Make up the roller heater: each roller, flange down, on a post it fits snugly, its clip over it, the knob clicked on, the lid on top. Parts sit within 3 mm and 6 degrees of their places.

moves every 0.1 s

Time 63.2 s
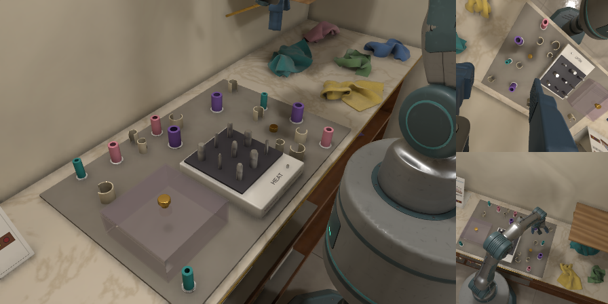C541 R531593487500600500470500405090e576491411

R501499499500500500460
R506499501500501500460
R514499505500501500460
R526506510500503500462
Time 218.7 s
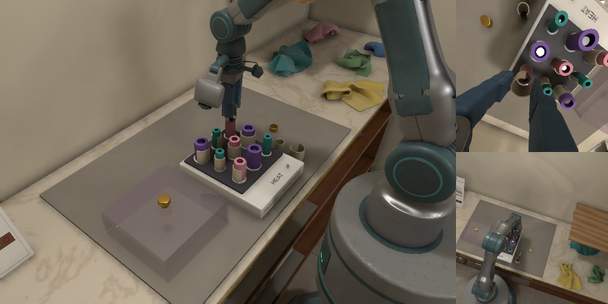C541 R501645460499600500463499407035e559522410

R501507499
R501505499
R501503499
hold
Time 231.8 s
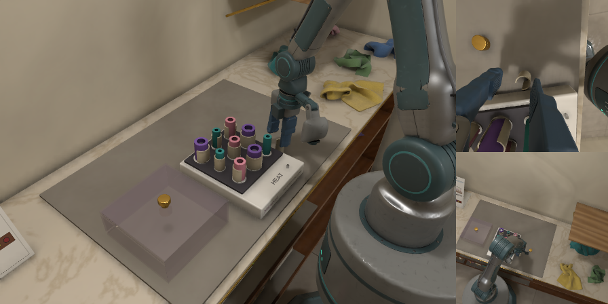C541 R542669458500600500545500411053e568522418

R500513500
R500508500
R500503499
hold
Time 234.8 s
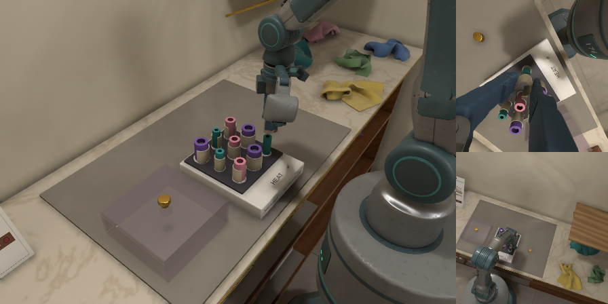C541 R528641441500600498505498400027e579512393

hold
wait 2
R501505500501500500500
R501511500501500501500
R501513500501500501500
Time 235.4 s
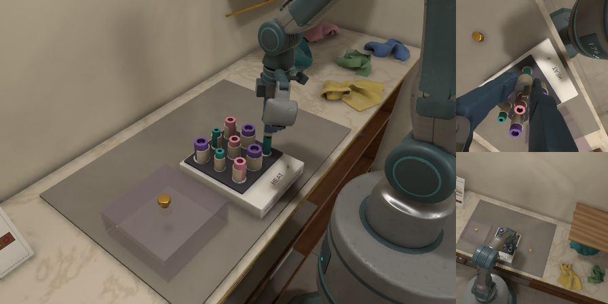C541 R528644441499600499505499400027e578512394

R501509500
R501507499
R501506499
hold
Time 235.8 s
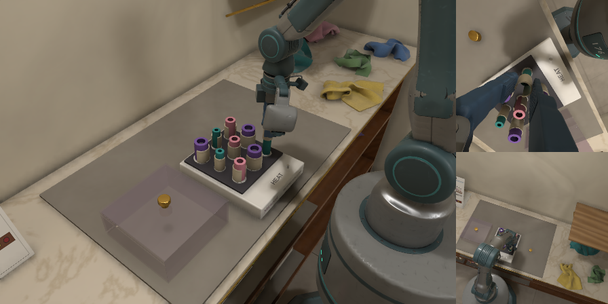C541 R528647441499600500505500400027e576513396

hold
hold
R500509499
R500519499
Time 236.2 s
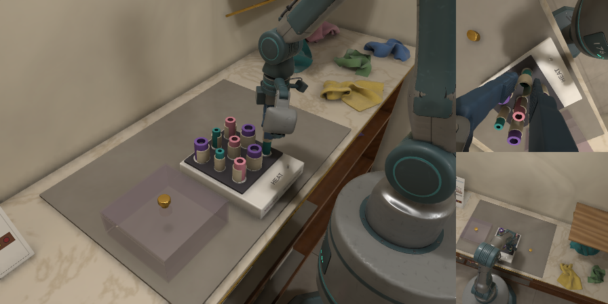C541 R528650441499600500505500400027e575513397

R500525499
R501525499
R501520499
R501514499
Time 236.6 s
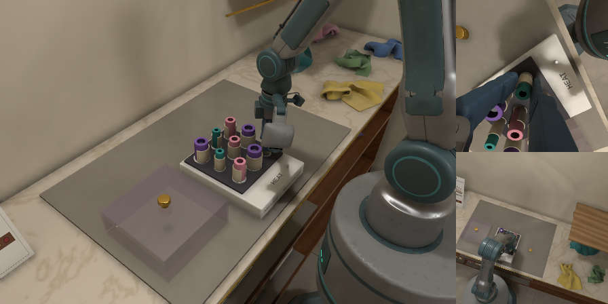C541 R528659441499600500505500400027e569516403

R501506499
hold
hold
R501500499500500500515
R501500499500500500512
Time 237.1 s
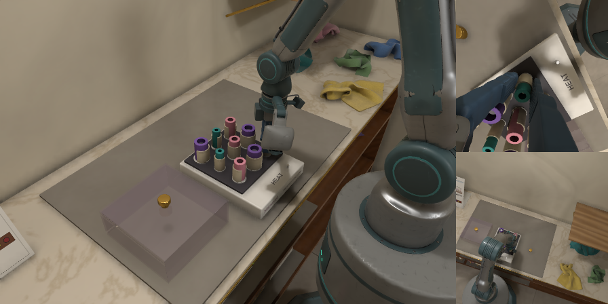C541 R528660441499600500505500400027e568517404

hold
hold
hold
hold
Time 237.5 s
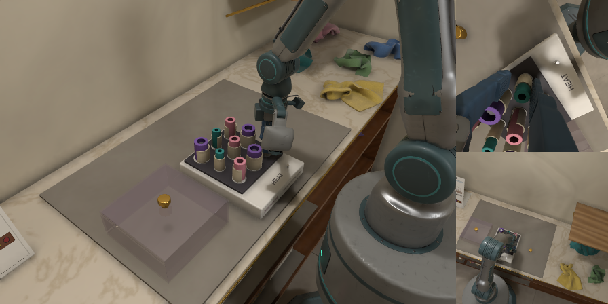C541 R528661441499600500505500400039e567517404

R501497498
R501490498
R501480498
R501470499
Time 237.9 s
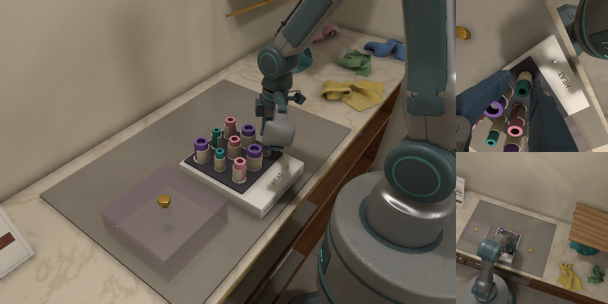C541 R529656441499600500505500400039e570516402

R501465504
R504472518500502500500
R507484533500504499500
R510499546500505499500
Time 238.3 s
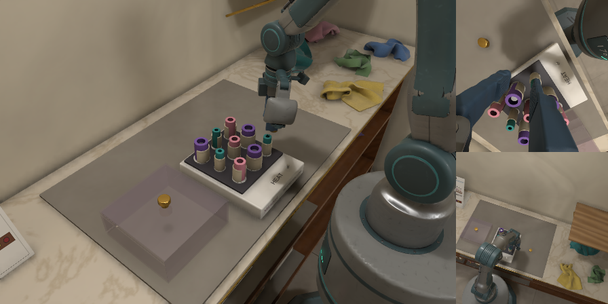C541 R530646450499600500501500400039e575514399

R511509552500505499500
R512518553500506500500
R511523551501506500500
R511528547501506499500
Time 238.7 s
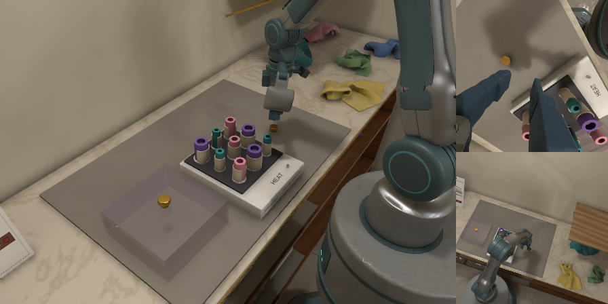C541 R535654472499600499493499400039e571520414

R509532543502506499500
R507534534502505500500
R505533524501504500500
R503525512
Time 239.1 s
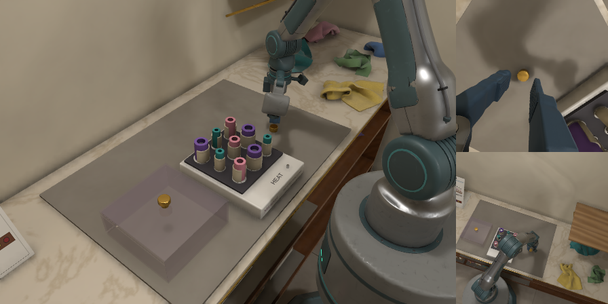C541 R538668485500600499487499401039e567529430

R501517503
R501507499
R501502498
R501499499501500500500
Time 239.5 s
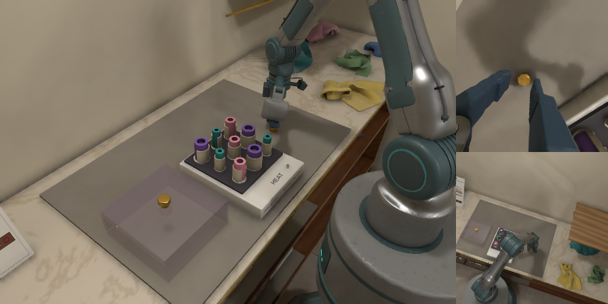C541 R538671485500600500487500401039e566531433

hold
R500499499
hold
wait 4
R500507499
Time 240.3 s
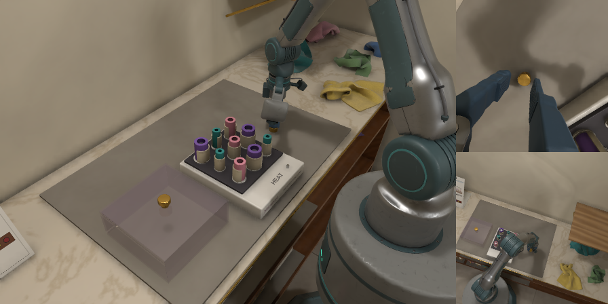C541 R538671485500600500487500401039e566531433

R500515499
R500518499
R500513500
R501507500
